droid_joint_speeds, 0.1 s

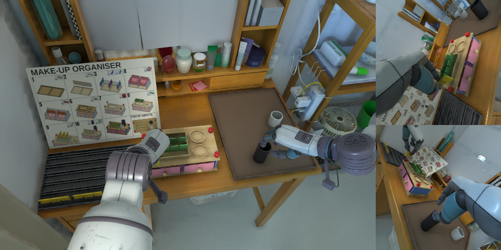R joints 77 44 -109 128 -10 -63 85, 531 -7 890, 38 8 -92, 80 48 37, 12, tips 21 35 153, 23 81 155, 9 55 93. L joints 21 59 -21 110 58 -40 -32, 648 369 908, 41 15 -90, -59 79 -14, 0, tips 22 -50 152, 26 -68 154, 9 -56 79. Torso joints 545. Base. Camera 223 442 1605, 55 -26 -79, -39 -92 4

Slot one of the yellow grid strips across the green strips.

[0.00, 0.00, 0.00, 0.01, 0.00, -0.01, 0.00, 0.90, 0.000, 0.000, 0.000, 0.000, 0.000, 0.000, 0.000, 0.000, 0.000, 0.34, -0.03, -0.24, -0.19, 0.90, -0.16, -1.11, 1.00, 0.000, 0.000, 0.000, 0.000, 0.000, 0.000, 0.000, 0.000, 0.000, -0.001, 0.000, 0.000, 0.00]
